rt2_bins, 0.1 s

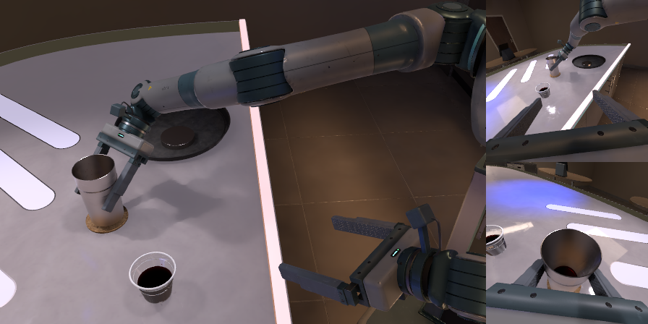R 713 -707 83, 79 7 -61, 9 -100 0, 85. L 608 -187 215, -3 -91 -42, -100 3 0, 128. Camera 1048 70 790, -57 -53 -62, -67 74 -3

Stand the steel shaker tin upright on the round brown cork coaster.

0 128 128 128 127 127 128 105 128 128 128 128 128 128 0
